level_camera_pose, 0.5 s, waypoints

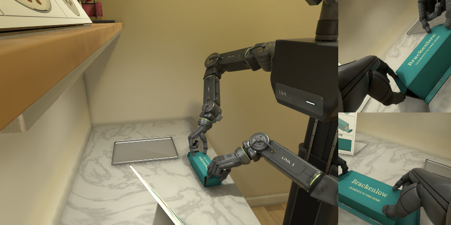R 117 525 848, 13 86 -49, -96 0 -26, 24, tips 14 14 105, 13 64 106, 5 37 62, -8 34 55, -18 33 50. L 159 537 699, -32 95 -3, 95 32 -2, 20, tips 12 -16 104, 13 -61 105, 5 -37 62, -8 -34 55, -18 -33 50. Base. Camera 1408, -1 37 93, 100 2 0
R529631462513586451404500474024t500500500i500500500m500500500r500500500l500500500 L540634425468595497595532498020t500500500i500500500m500500500r500500500l500500500 B500500500

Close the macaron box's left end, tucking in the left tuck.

R530634462513587452403500474031t493495500i498504500 L538633427459591491589542517020t503500500i499499500m500500501r501500500l500501500
